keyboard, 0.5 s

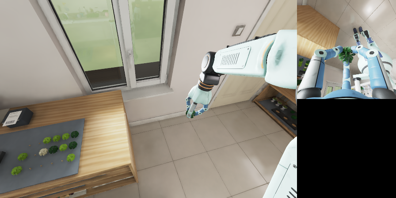R 209 478 344, -11 99 -13, 38 -8 -92, 26, tips 0 -19 147, 17 10 146, -22 12 146. Base. Head 15 48. Camera 1573, 0 74 67, 100 0 0

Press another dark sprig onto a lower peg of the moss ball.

> x15 B -31 90 3.9
